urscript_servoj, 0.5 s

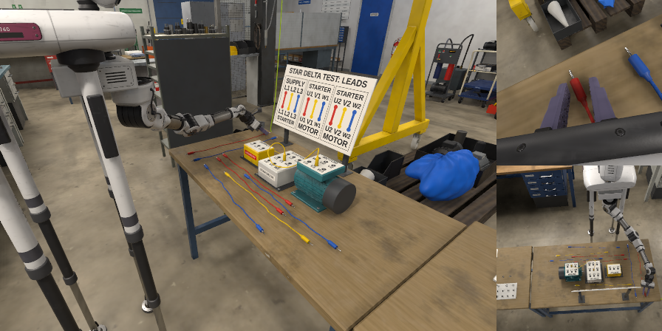R joints -45 60 50 44 -68 -50 -143, 998 263 18, 72 -19 -67, -26 -97 0, 27. Torso joints 682. Base. Camera 57 -961 610, 49 73 -47, 83 -56 -1
servoj([-0.7779, 1.0505, 0.8798, 0.7720, -1.1949, -0.8704, -2.5040])
rq_move(193)
set_torso([0.682])
set_base([0.000, 0.000, 0.0000])

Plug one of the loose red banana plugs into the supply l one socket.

rq_move(255)
